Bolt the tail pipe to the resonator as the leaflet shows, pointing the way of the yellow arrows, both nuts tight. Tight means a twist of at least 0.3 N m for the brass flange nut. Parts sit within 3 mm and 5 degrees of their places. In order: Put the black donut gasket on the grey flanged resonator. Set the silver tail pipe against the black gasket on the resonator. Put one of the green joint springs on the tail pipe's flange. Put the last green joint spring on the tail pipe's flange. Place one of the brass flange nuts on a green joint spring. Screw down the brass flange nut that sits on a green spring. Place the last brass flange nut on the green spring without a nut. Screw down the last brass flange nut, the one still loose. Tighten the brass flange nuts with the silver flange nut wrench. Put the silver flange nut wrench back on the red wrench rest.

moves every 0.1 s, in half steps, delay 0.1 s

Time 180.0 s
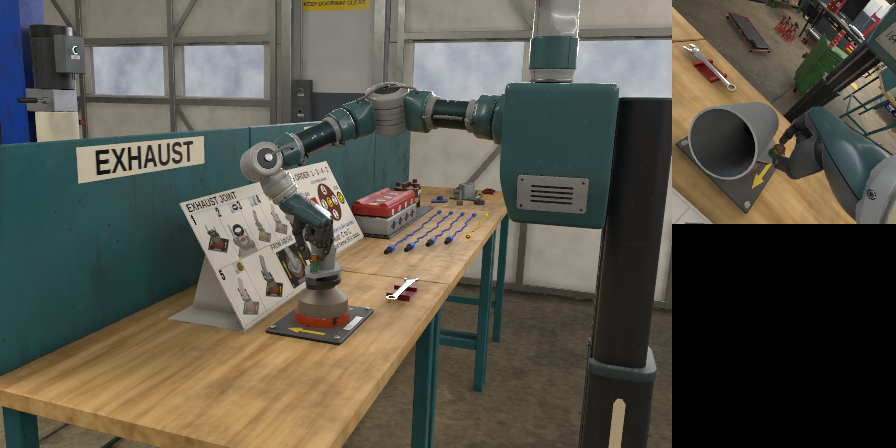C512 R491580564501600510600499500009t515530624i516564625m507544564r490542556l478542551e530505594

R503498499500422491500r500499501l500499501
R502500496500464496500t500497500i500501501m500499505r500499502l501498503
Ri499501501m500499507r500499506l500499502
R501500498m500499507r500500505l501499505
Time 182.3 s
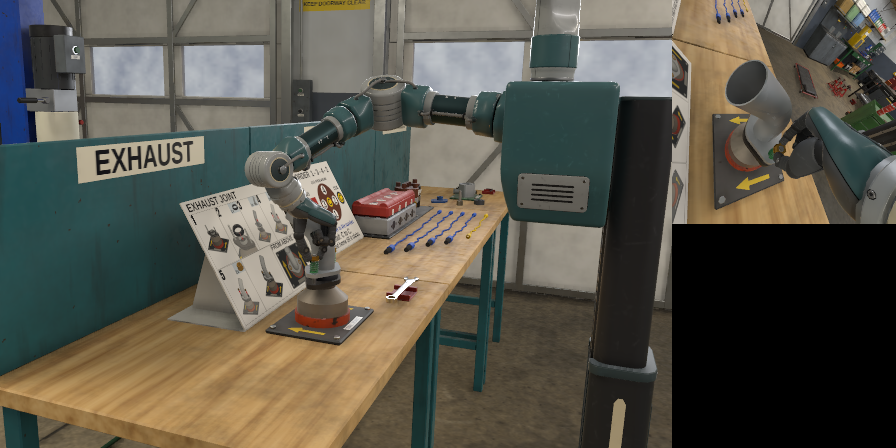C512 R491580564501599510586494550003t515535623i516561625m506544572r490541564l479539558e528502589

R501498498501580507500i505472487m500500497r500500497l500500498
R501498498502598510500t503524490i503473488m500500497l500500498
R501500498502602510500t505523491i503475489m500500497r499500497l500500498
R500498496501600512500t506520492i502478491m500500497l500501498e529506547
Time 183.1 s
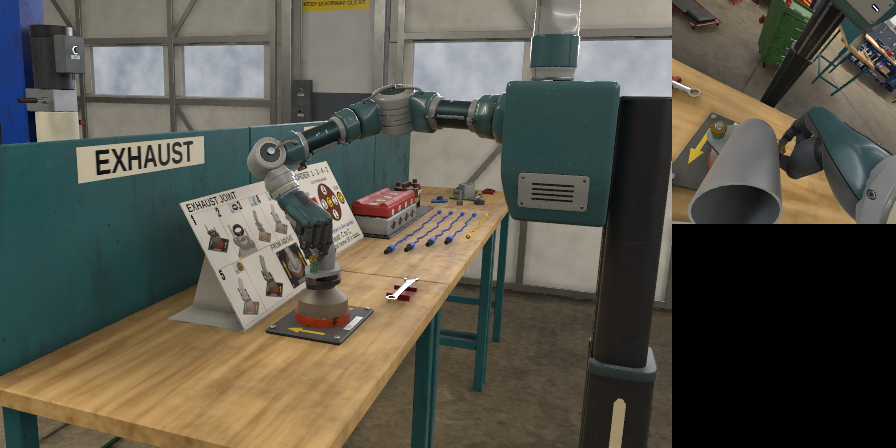C512 R491580564501600510586504450003t516534624i516560625m506544565r490541558l478541553e535506601

Rt502513496i501487496r499501499
Rt502513496i502488496
Rt501506498i501495498
R499498497502494501500t500500499i500501500m500499501r500499500l500500501
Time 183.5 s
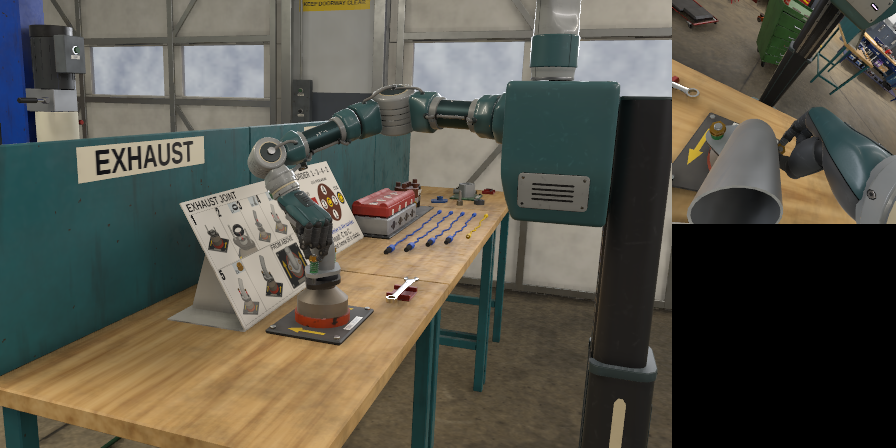C512 R491580564501600509586504450004t516533624i516560625m506545563r490542556l478542551e535506602

R499498497501468498500t500499500
R501500498501432494500t500498500i500501500
R502500496500408491500t500497500i500501499
R502500496500402491500
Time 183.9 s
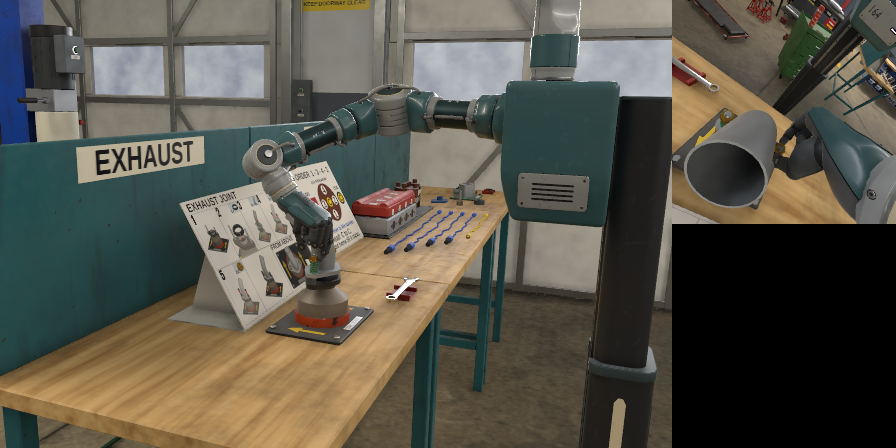C512 R491580564501600510598501478007t516532624i515563625m507544564r490541557l478542552e532506598

R501498498500402491500t500498500i500501500e478482459
R503500499501402489500
R502498496500428491500i500499500
R502500496500466496500t500499500m500500501r500500502l501499501
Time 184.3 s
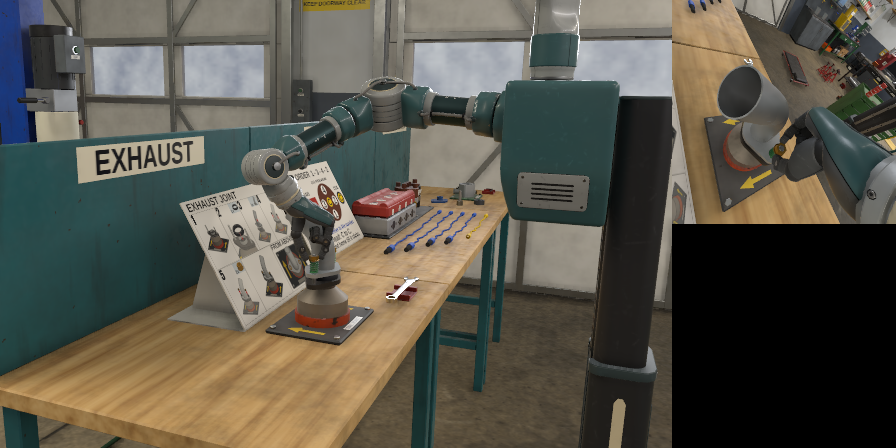C512 R491580564501600510589495544010t516529624i515565625m507544564r490541557l478542552e528503590

Rt500498500i499500500m500500505r500500504l500500501
Ri500501500r500499503l501498503
Rm500500505r500500502
Rt499502501i500498501m500500507r500499506l501498506
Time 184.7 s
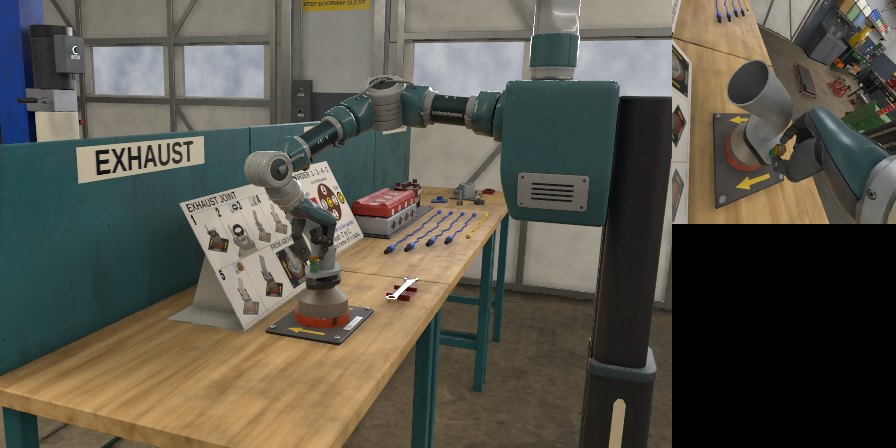C512 R491580564501600509586494551012t516528624i515566625m507543568r490541560l478540554e528502589

hold
R502498496502512501500t499503501i500496501
R502500496502546505500t500503500i500497500
R501500498500580509500t501511497i502488496m500500499r500501499l500501499
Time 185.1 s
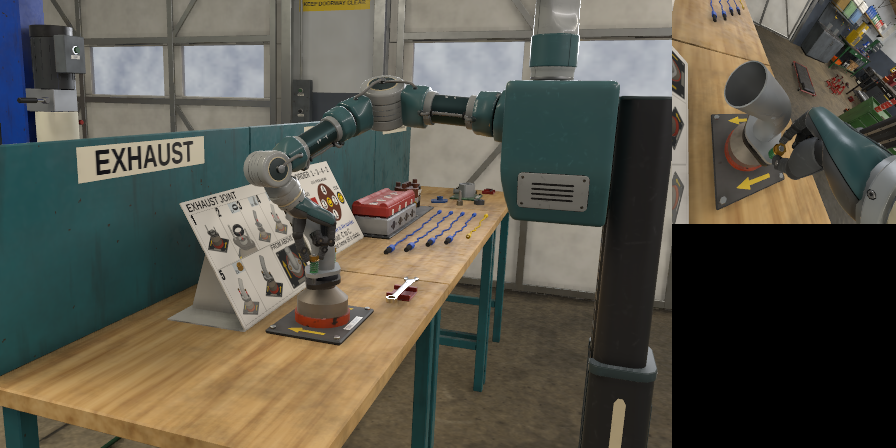C512 R491580564501599510589494546009t515530625i515564626m507543574r490540566l479539559e528502589

R503500499500598509500t502520493i504479492m500500497r500500497l501500498
R502500496500600509500t502519493i504478491l501500497
R502498496502600510500t502515495i502483494m500500497r500500497l501501497
R502498496502590510500t503518493i502480492m500500497r500500497l501500497e533502549
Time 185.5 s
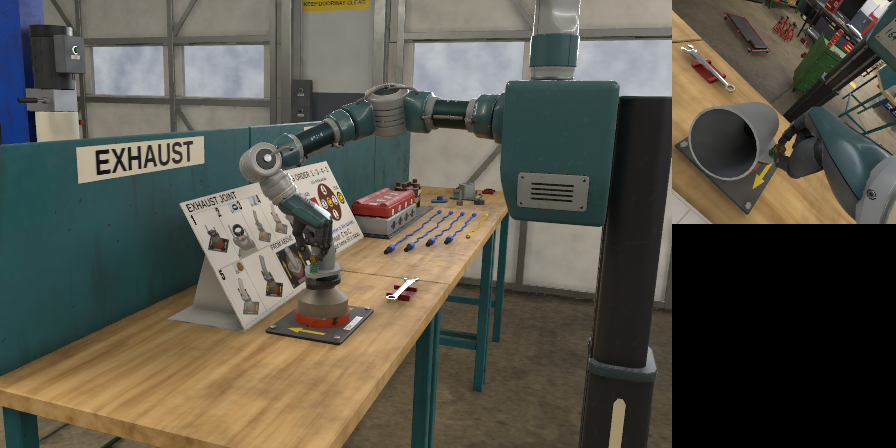C512 R491580564501599510598501481003t515534623i517561625m507543572r490540563l479539557e531506595

R502498496499554506500t503517494i502481493m500500497l500500498
R500498496499520502500t502511496i502489496m500500497r500500497l500500498
Rt502505498i501494498m500500497l500500498
Rt501505498i501495498m500500497r500501497l500501498
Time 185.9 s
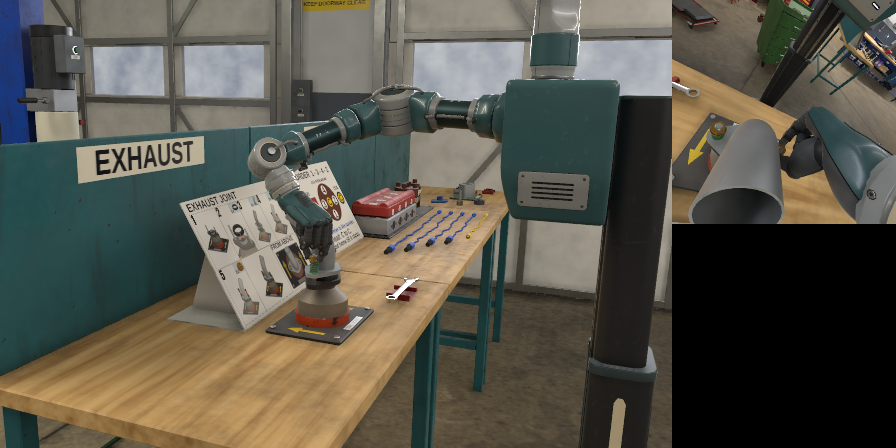C512 R491580564502600510586503450004t515533624i516560625m507543568r490540560l479540554e535506602

hold
Rt500503499i500497499m499500500r500500499
R501498498502494501500t499500500i500499500m500500502r500499502l500499501
R501498498501468498500t500499500i500501500
R501500498500432496500t500498500i500501500r500500501
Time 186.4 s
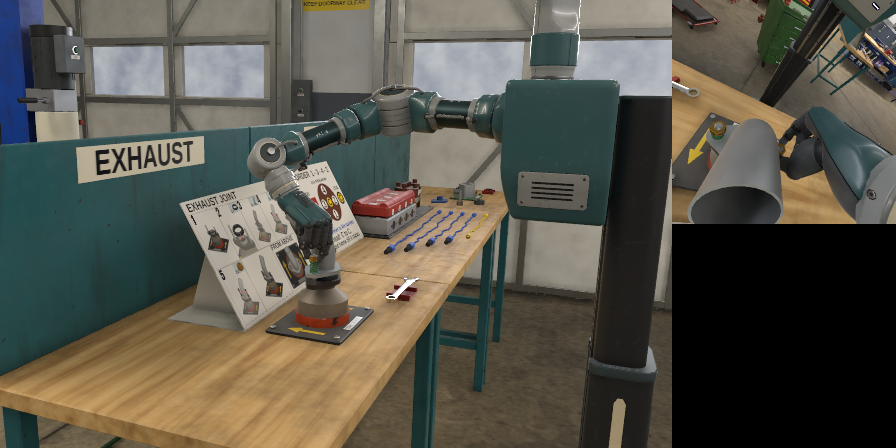C512 R491580564501600510587504451006t516532624i516562625m506543567r490540558l479540553e535506602

R501500498500410491500t500497500i500502500
R502500496499402488500
R502500496501402489500e476486456
R503500499500402491500
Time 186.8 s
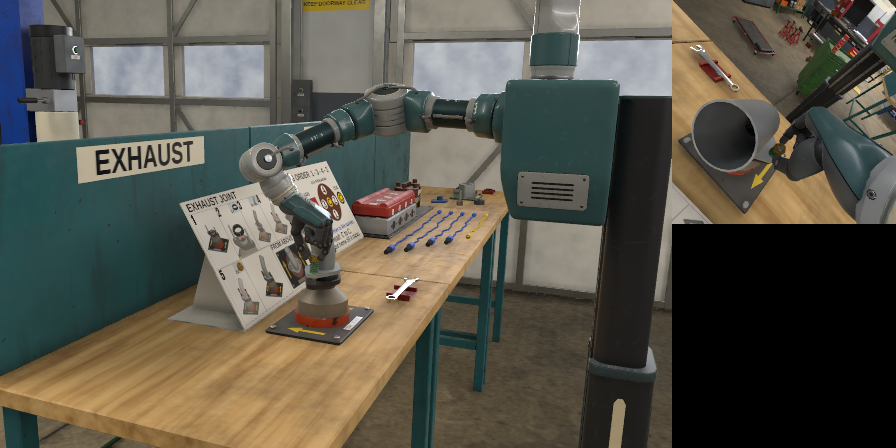C512 R491580564501600509600499504010t515530624i516565625m507543568r490540559l478539554e530505594

R501498498501428494500
R502498496500466496500r500500501
Rt500499501i500501500m500500502r500500503l501500502
Rm499501503r500500504
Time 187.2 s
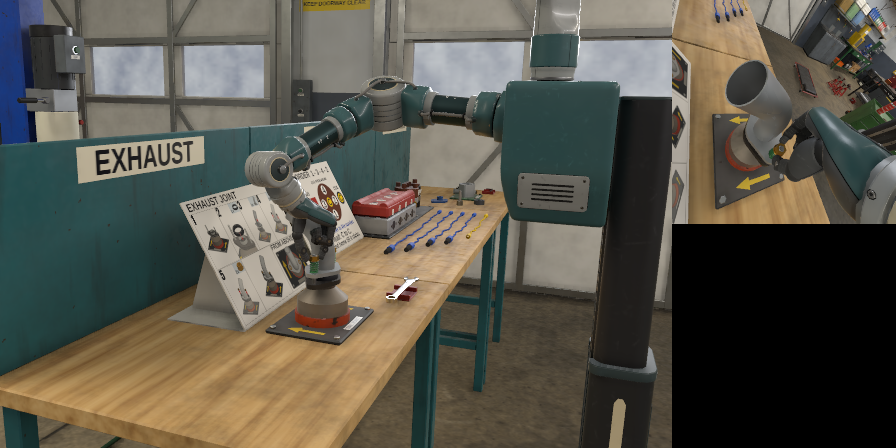C512 R491580564501600510586494551010t515529624i516565625m507544568r490540559l478539554e528502589

Rm499501504r500500504l500501504
Rt500503500i500497500m499500505r500500504l500500505
Rt500505500i500496500
Ri500496500
